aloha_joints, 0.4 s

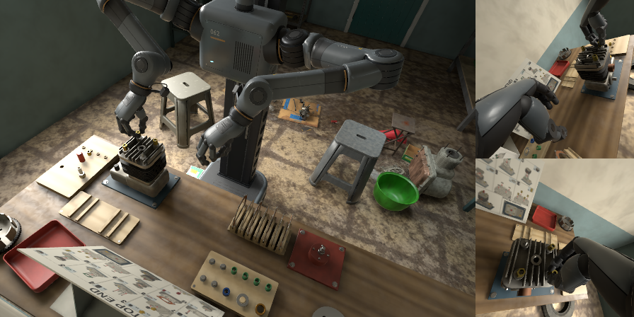R joints 110 70 -114 134 68 -69 117, 504 -138 202, -13 8 -99, 88 -45 -15, 4, tips 16 36 123, 24 55 125, 6 58 124, -14 43 56. L joints 75 90 -76 138 71 -47 40, 505 144 243, 0 0 -100, -83 56 0, 47, tips 17 -15 124, 26 -78 125, 6 -78 125, -13 -40 66. Torso joints 687. Base. Camera 1014 399 832, -65 -24 -72, -43 90 9
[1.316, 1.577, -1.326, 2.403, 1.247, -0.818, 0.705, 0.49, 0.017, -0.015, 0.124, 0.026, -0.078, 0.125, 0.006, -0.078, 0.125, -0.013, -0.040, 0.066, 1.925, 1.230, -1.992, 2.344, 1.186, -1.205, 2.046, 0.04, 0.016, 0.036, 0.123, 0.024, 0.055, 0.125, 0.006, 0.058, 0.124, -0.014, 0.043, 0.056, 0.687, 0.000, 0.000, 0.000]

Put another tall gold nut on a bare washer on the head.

[1.320, 1.580, -1.323, 2.405, 1.254, -0.820, 0.703, 0.49, 0.016, -0.015, 0.124, 0.026, -0.079, 0.125, 0.006, -0.079, 0.125, -0.013, -0.040, 0.066, 1.940, 1.026, -1.893, 2.136, 1.650, -1.496, 2.760, 0.00, 0.020, 0.056, 0.115, 0.023, 0.046, 0.121, 0.006, 0.050, 0.120, -0.014, 0.043, 0.056, 0.685, 0.000, 0.000, 0.000]
